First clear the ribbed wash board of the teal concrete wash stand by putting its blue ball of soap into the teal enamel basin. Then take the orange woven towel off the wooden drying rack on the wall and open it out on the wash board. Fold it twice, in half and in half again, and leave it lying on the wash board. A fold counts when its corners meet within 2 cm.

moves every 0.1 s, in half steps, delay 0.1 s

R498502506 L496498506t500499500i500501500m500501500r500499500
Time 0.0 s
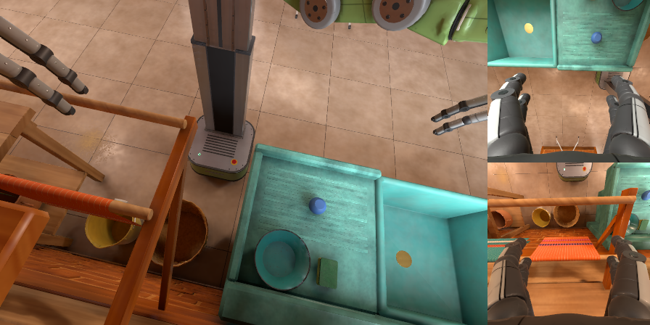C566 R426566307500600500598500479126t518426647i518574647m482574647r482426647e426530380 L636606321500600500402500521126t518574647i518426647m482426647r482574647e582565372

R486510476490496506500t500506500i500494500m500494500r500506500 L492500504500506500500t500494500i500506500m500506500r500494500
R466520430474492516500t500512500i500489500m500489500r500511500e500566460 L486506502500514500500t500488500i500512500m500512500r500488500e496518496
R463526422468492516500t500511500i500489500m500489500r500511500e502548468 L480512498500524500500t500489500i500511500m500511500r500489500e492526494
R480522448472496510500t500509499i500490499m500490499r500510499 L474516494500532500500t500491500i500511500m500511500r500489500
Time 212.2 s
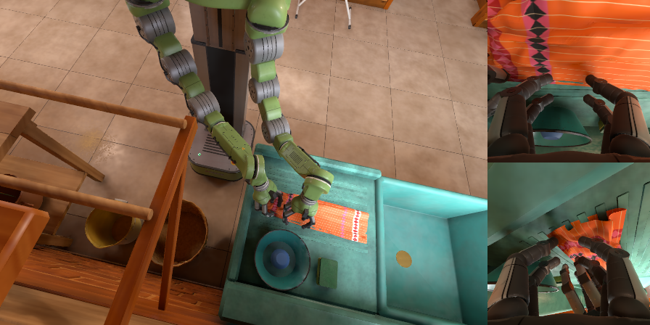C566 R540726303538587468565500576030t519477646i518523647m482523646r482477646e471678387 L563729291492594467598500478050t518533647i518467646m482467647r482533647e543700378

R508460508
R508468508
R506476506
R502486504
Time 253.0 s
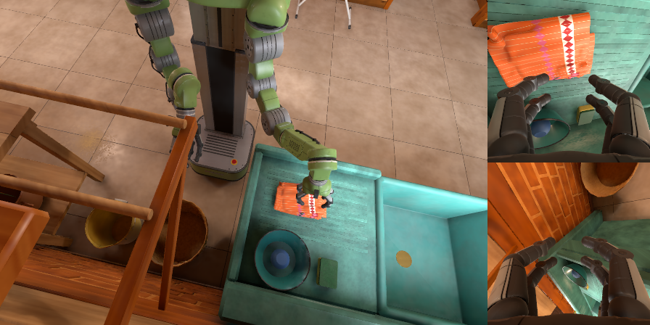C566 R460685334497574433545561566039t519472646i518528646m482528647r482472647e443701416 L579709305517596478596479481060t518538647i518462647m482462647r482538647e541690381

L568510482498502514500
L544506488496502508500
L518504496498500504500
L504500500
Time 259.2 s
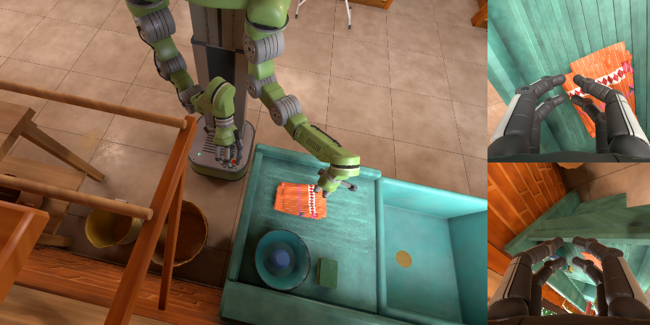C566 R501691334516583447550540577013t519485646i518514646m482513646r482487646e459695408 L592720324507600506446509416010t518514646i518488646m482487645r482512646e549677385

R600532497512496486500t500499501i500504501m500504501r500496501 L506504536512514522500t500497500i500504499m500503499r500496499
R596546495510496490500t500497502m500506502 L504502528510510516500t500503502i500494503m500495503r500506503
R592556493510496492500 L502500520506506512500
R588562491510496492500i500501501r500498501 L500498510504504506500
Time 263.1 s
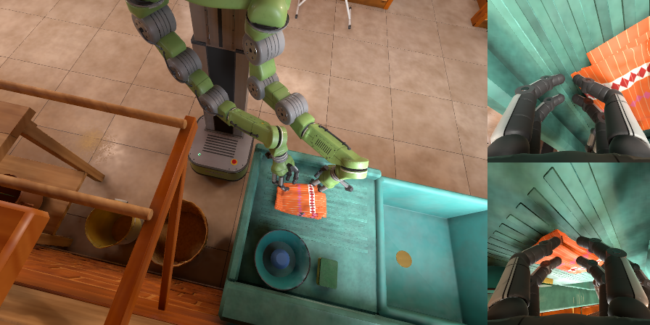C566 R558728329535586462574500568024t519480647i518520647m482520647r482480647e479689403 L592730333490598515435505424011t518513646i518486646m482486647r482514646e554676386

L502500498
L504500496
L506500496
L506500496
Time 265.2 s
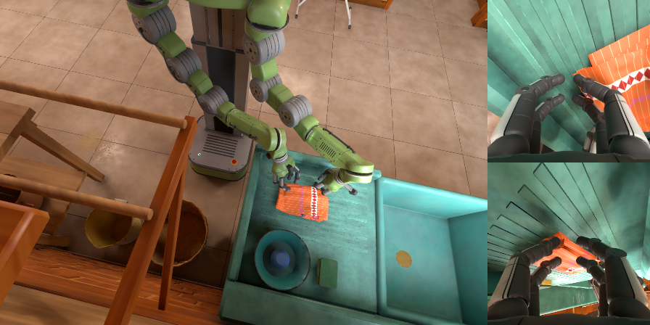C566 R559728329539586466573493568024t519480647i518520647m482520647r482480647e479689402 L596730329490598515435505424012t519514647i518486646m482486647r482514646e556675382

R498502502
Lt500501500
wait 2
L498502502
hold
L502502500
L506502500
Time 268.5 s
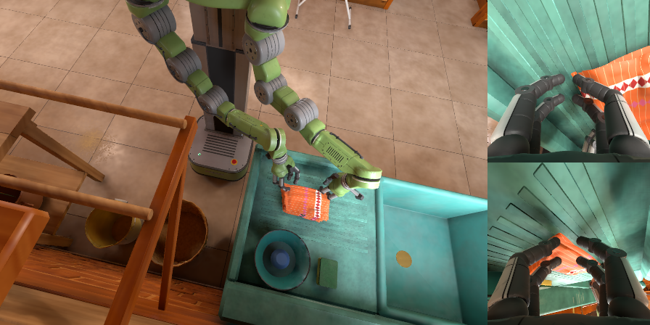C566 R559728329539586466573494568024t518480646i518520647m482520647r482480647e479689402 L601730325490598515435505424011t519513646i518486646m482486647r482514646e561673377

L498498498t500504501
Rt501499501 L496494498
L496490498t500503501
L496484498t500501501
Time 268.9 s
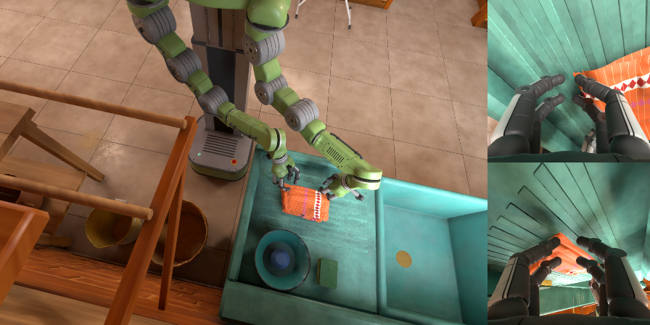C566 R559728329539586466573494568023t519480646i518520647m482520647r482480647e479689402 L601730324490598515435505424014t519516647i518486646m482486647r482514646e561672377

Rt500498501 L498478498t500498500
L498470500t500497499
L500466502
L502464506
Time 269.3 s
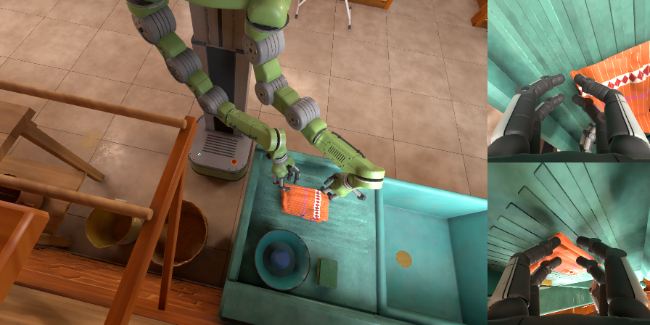C566 R559728329539586466573494568023t519480647i518520647m482520647r482480647e479689402 L601725323490598515435505424013t519515647i518486646m482486647r482514646e561670376

L500470508
L500480506
hold
hold
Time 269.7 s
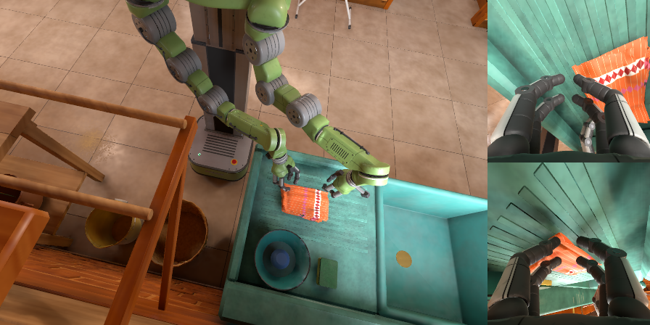C566 R559728329539586466573494568023t519480647i518520647m482520647r482480647e479689402 L601720324490598515435505424012t519514647i518486646m482486647r482514646e561666377

hold
R498496502 L496498494498496498500t500506500i500494500m500494500r500506500
R498490502 L494496484496492496500t500511500i500489500m500489500r500512500
R496480502 L490496468494486492500t500515500i500484500m500484500r500516500
R494468500t500500499 L488496456492480490500t500517500i500482500m500482500r500518500
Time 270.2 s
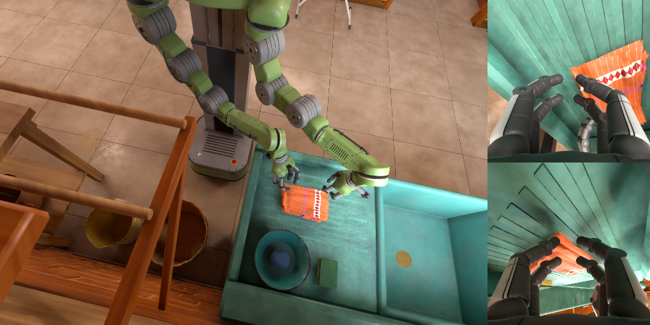C566 R559728329539586466573494568025t519479647i518520647m482520647r482480647e479689402 L601720322491599514438505422023t519520647i518481646m482481647r482519646e561666376

R492456498t500501500 L486496448490476488500t500513500i500486500m500486500r500514500
R490448490t500501500 L486494442490474486500
R486454470496504498500t500501500 L486496440488474486500i500496500
R482468448494506498500 L484496438488474486500
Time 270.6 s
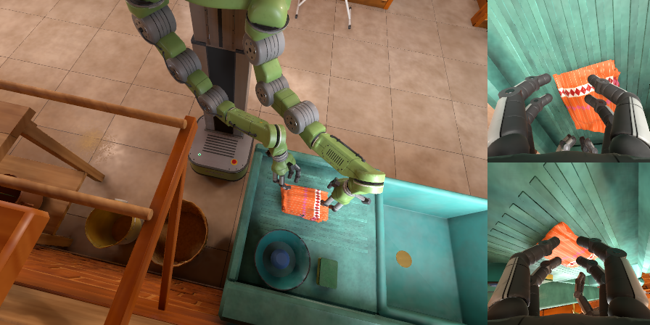C566 R558720328539585466573494568024t519479647i518520647m482520647r482480647e479687401 L598720311497600507451505413057t519537647i518464646m482464647r482536646e559670371

R476484430492508498500 L484496444488474486500
R475490420490508496500 L486494450490476488500
R478496434490508496500 L490496464492482492500
R484494452492506498500 L494496476494488494500
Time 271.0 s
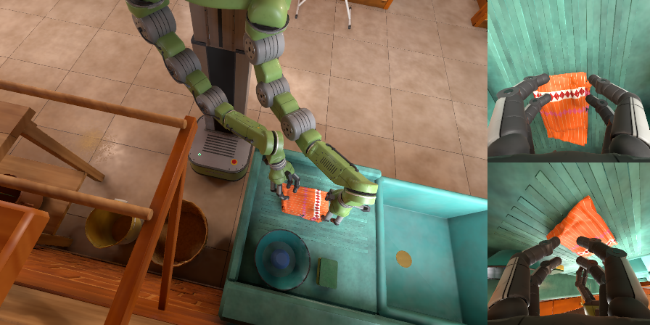C566 R554716314539583460577496564024t519480647i518520647m482520647r482480647e478681395 L596719299505600500468502405059t519538647i518462646m482463647r482537646e557672366

R492496476
R496496494
L498498504
hold
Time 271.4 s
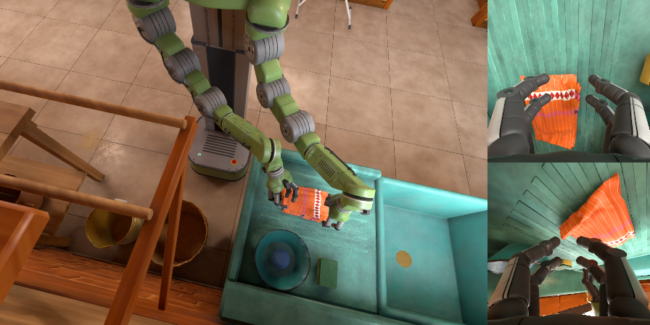C566 R552715307538581456578497562024t519480647i518520647m482520647r482480647e477679392 L595719295508600498474501404059t519538647i518462646m482463647r482537646e556672364

hold
hold
R504500502498498500500t500501499i500498499m500498499r500502499 L502500506498500498500t500494500i500505500m500506500r500495500
R510500500496494502500t500505498i500493498m500493498r500507498 L504504512t500489500i500511500m500511500r500489500
R518500498496488504500t500503500i500497500m500498500r500502500 L506508516500498498500t500488500i500512500m500512500r500488500
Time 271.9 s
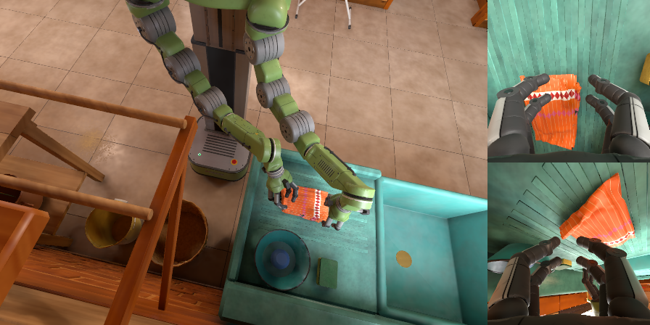C566 R552716307538581456578497562023t519480647i518520647m482520647r482480647e477679392 L595719295508600498473500404057t519536647i518463646m482464647r482537646e556673365

R524500496494484506500t500501500i500498500m500498500r500502500 L508508516500498498500t500499500i500502500m500502500r500498500
R526502492494484506500t500505499i500492498m500492498r500508498 L508510518500498498500t500495499i500507499m500508498r500493499
R526502494494484506500t500501500i500498500m500499500r500501500 L508510518500498498500t500497500i500502500m500503500r500498500
R520498496494488504500t500505499i500493498m500494498r500506498 L508510518500498498500t500495500i500505500m500504500r500495500
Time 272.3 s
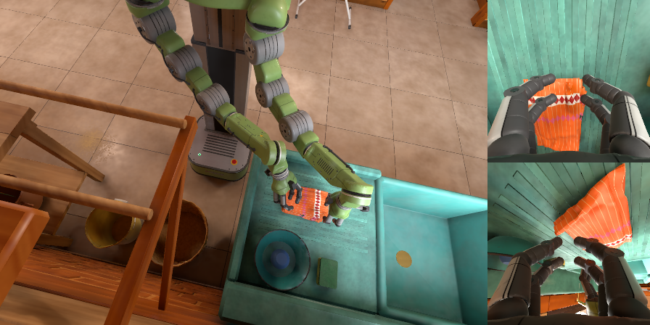C566 R557717306539581457571503570014t519484646i518514646m482515646r482485646e480671390 L597722298510599498475500403039t519528647i518472646m482473647r482528646e556675367

R512498500496490502500t500498501i500504501m500504501r500496501 L508510518498498498500t500497499i500505499m500505499r500495499
L506512518498498498500t500499500i500501500m500501500r500499500
Rm500504502r500496502 L506512516500498498500i500500501r500500501
L504512510i500499501r500501501
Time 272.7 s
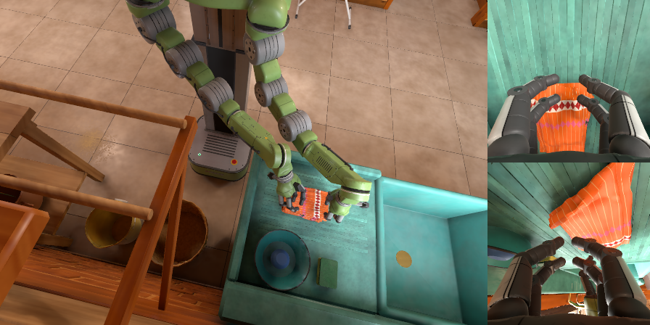C566 R561717304541581458566506575012t519485646i518513646m482514646r482486646e483663388 L599724301511599497476500403029t519522646i518478646m482479646r482522646e556679370

Ri500501501 L502514506
R496498504 L498516504
L498516504
L498512502
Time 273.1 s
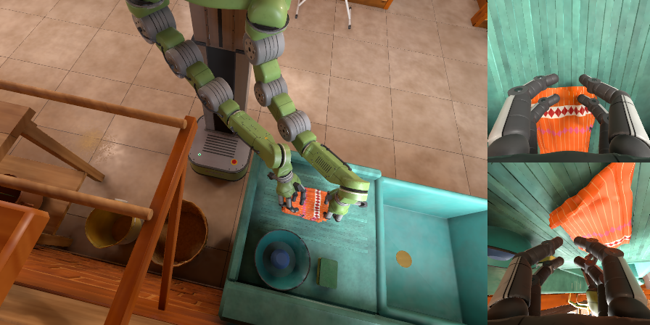C566 R561717304541581458566506575015t519484646i518516647m482516647r482484647e483663388 L600728302511599497477500403030t519523646i518477647m482477646r482523647e556681370

L498508502
hold
hold
hold
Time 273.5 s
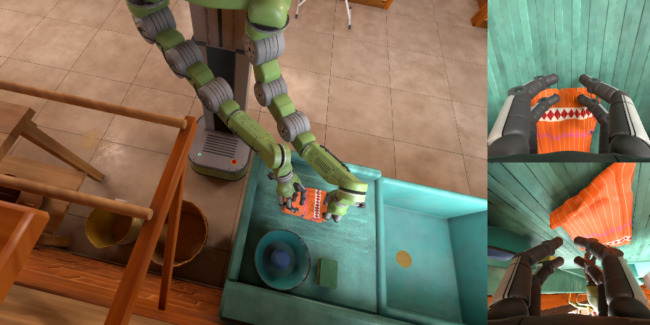C566 R561717304541581458566506575015t519484646i518516647m482516647r482484647e483663388 L600730302512599497477500403030t519523646i518477647m482477646r482523647e556682370

hold
L498498500t500503500i500498500m500497500r500503500
L496498496t500508500i500493500m500492500r500508500
L496498494r500510500
L498498496r500509499
L498498498m500497500
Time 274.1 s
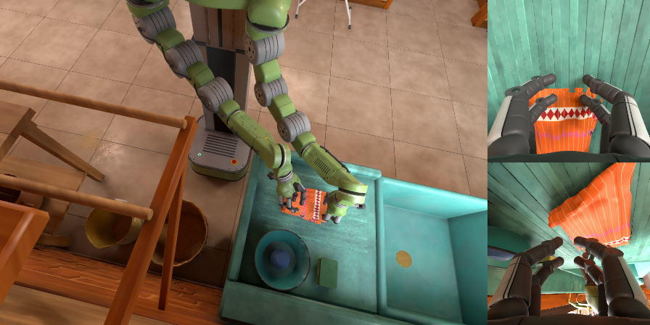C566 R561717304541581458566506575015t519484646i518516647m482516647r482484647e483663388 L600730301511599498477500403042t519529647i518471647m482472646r482528647e556681370

L498498500r500502500
Lr500498500
hold
Lr500497500
hold
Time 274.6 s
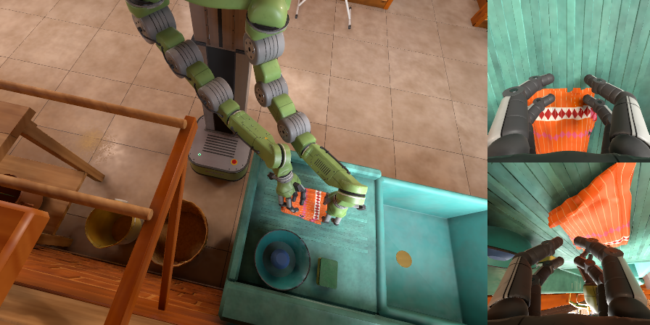C566 R561717304541581458566506575015t519484646i518516647m482516647r482484647e483663388 L600730300511599498477500403045t519531646i518470647m482469646r482532646e556681369

L498496502m500500501
L498488502
L498482502
L498484504
L498492504m500500499
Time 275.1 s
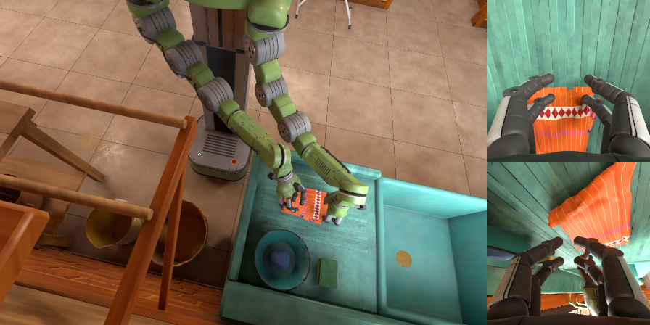C566 R561717304541581458566506575015t519484646i518516647m482516647r482484647e483663388 L600729300512599497477500403045t519531646i518470647m482469647r482530646e556680369

hold
hold
L498496504t500495500i500505500m500505500r500496501
L498494508
L498496510t500495500r500496500
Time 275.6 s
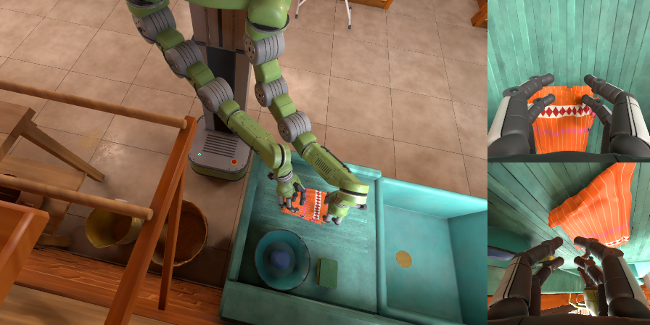C566 R561717304541581458566506575015t519484646i518516647m482516647r482484647e483663388 L600728301512599497477500403043t519530647i518470647m482470646r482530646e556680369

L500500508i500505499m500504500r500495499
L500506506t500494498i500511497m500509498r500490497
L500510504t499500500i500500499m500501500r500499500
L498512502t500501501i500497501m500498501
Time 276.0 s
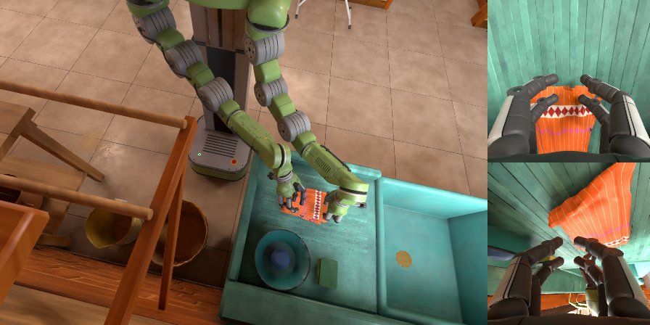C566 R561717304541581458566506575015t519484646i518516647m482516647r482484647e483663388 L600729302512599497477500403029t519524646i518478646m482477646r482523646e556681370

L498510502m500496501
hold
Lr500502501
Lm500498501r500503501
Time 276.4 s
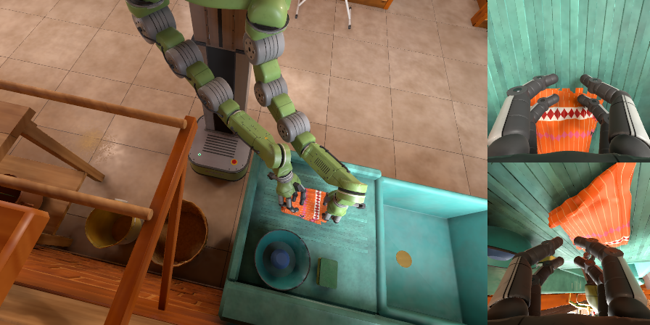C566 R561717304541581458566506575015t519484646i518516647m482516647r482484647e483663388 L600730302512599497477500403033t519525647i518476647m482477646r482523646e556682370

Lm500497501
Lt500502500i500498500m500495501r500505501
L496502500t500504500i500495500m500492501r500508501
L496502498i500496500m500491501r500509501
Lm500491501r500509501
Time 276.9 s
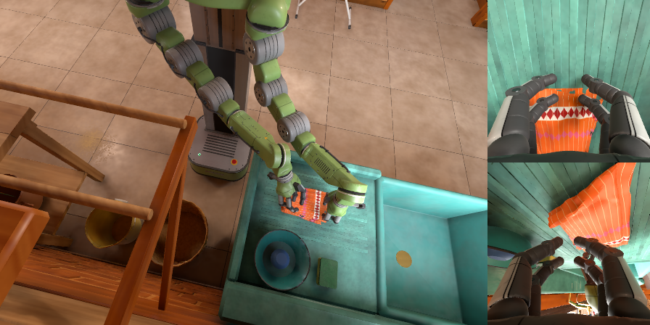C566 R561717304541581458566506575015t519484646i518516647m482516647r482484647e483663388 L600730301511599497477500403039t519527647i518473647m482474646r482526646e556682370

L498502500m500492501r500508501
hold
hold
hold
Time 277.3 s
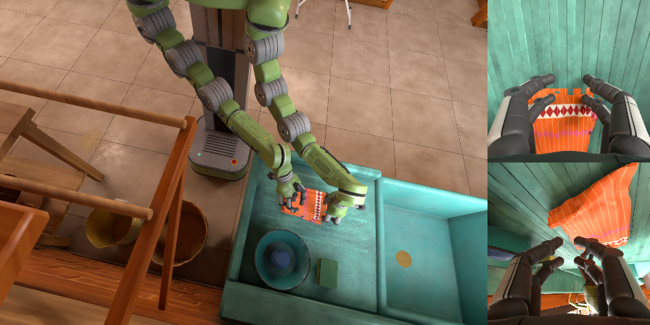C566 R561717304541581458566506575015t519484646i518516647m482516647r482484647e483663388 L600730301511599497477500403041t519529647i518471647m482470646r482530647e556681369

hold
R496506506
R494514508 Lm500496501
R490520510 Lr500504501
R488522510 Lm500497501
R488522508
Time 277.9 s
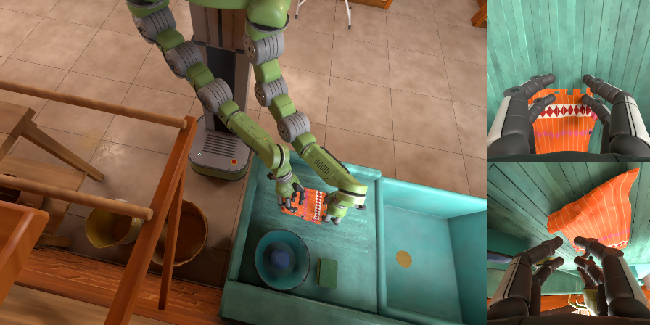C566 R560719305541581458566506575015t519484646i518516647m482516647r482484647e482666389 L600730301511599497477500403041t519529647i518471647m482470647r482530647e556681369

R488518506 Lr500503501
R488516504
R488514504
R488512506
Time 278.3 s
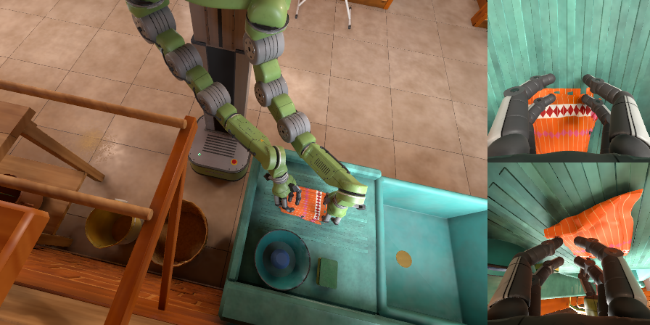C566 R558724306541581458566506575015t519484646i518516647m482516647r482484647e481671390 L600730301511599497477500403041t519529647i518471647m482470647r482530647e556681369

R488512506 Lm500497501
R490510504
R494508504 Lm500498501r500502501
R496504504
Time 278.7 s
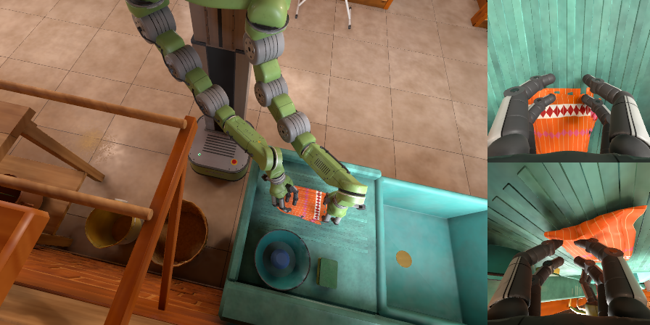C566 R556727306541581458566506575015t519484646i518516647m482516647r482484647e479675391 L600730301511599497477500403041t519529647i518471647m482470647r482530647e556681369

Lm500498500r500502500
hold
hold
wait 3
R496496504 Lm500499501
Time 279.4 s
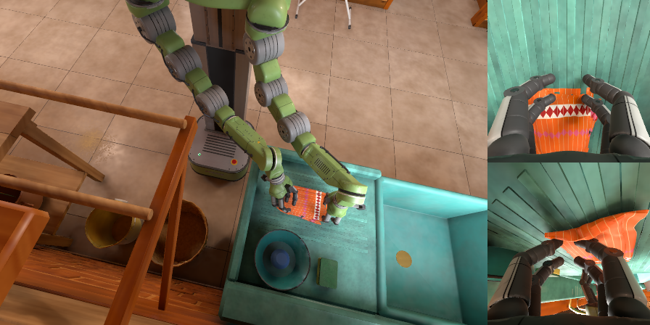C566 R556728306541581458566506575015t519484646i518516647m482516647r482484647e479675391 L600730301511599497477500403041t519529647i518471647m482470646r482530646e556681369

hold
R498498504 Lr500501501
hold
R498496504
R498486504 Lr500501500
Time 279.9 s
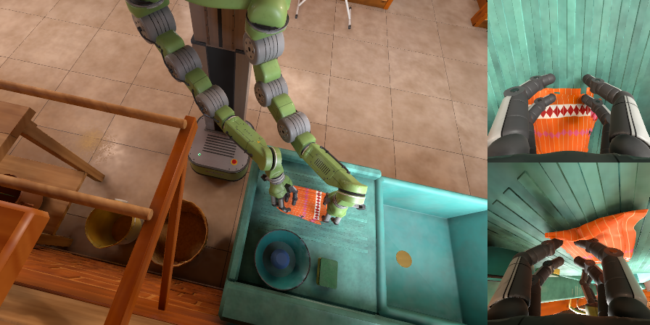C566 R556727306541581458566506575015t519484646i518516647m482516647r482484647e479676391 L600730301511599497477500403041t519529647i518471647m482471647r482530647e556681369

R500474506 Lm500499500
R502466514500502500500
R502470528504504502500
R504480544508506502500
